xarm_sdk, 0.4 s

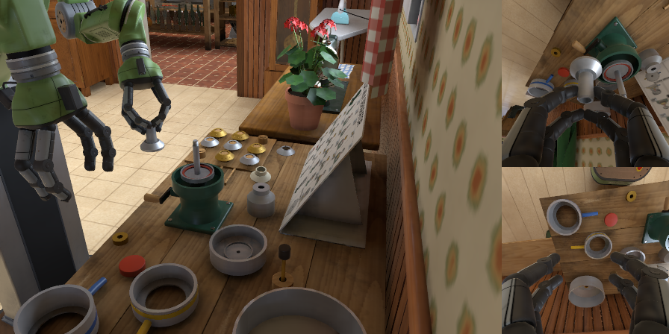R 475 -267 272, 18 1 -98, -6 100 0, 72, tips 18 -44 147, 18 44 147, -18 44 147, -18 -44 147. L 380 22 224, 43 -37 -82, 66 75 0, 16, tips 18 16 146, 18 -16 146, -18 -7 142, -18 4 141. Base. Camera 924 -623 574, -37 79 -48, 90 43 1
right.set_servo_cartesian([475.3, -267.2, 272.1, 179.9, 10.2, -176.4])
right.set_gripper_position(482)
right.move_thumb(18.4, -43.6, 146.8)
right.move_index(18.4, 43.9, 146.6)
right.move_middle(-18.4, 43.9, 146.6)
right.move_ring(-18.4, -43.8, 146.8)
left.set_servo_cartesian([380.1, 22.0, 224.4, 179.8, 35.0, 138.8])
left.set_gripper_position(109)
left.move_thumb(18.2, 16.2, 145.8)
left.move_index(18.4, -15.9, 145.6)
left.move_middle(-18.4, -6.9, 142.3)
left.move_ring(-18.4, 4.4, 140.9)
base.move(0.0, 0.0, 0.0)

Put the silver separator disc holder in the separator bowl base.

right.set_servo_cartesian([475.6, -267.4, 271.9, 180.0, 10.1, -176.4])
right.set_gripper_position(483)
right.move_thumb(18.4, -43.8, 146.8)
right.move_index(18.4, 43.8, 147.1)
right.move_middle(-18.4, 43.8, 147.1)
right.move_ring(-18.4, -44.1, 147.1)
left.set_servo_cartesian([459.5, 39.0, 270.7, 179.8, 34.9, 138.7])
left.set_gripper_position(8)
left.move_thumb(18.2, 1.3, 139.3)
left.move_index(18.4, 5.6, 136.1)
left.move_middle(-18.4, 3.7, 136.9)
left.move_ring(-18.4, -2.6, 137.3)
base.move(0.0, 0.3, 0.0)
